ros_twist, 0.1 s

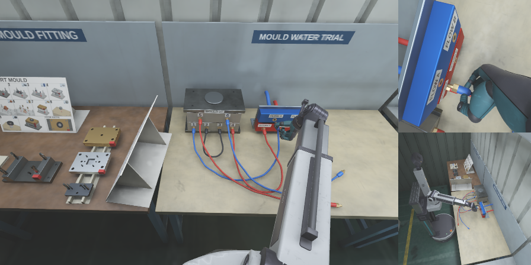R 699 -194 107, 44 73 -53, -3 -57 -82, 0, tips 16 34 105, 19 60 103, 7 33 70, -8 29 64, -17 31 56. Base. Camera 32 172 823, 66 1 -75, 2 -100 0

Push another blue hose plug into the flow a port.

twist: {linear: {x: 0.033, y: 0.000, z: -0.001}, angular: {x: 0.00, y: 0.00, z: 0.00}}
gripper: {position: 0.000}
thumb: {thumb_x: 0.000, thumb_y: 0.000, thumb_z: 0.000}
index: {index_x: 0.000, index_y: 0.000, index_z: 0.000}
middle: {middle_x: 0.000, middle_y: 0.000, middle_z: 0.000}
ring: {ring_x: 0.000, ring_y: 0.000, ring_z: 0.000}
little: {little_x: 0.000, little_y: 0.000, little_z: 0.000}
cmd_vel: {linear: {x: 0.000, y: 0.000}, angular: {z: 0.00}}
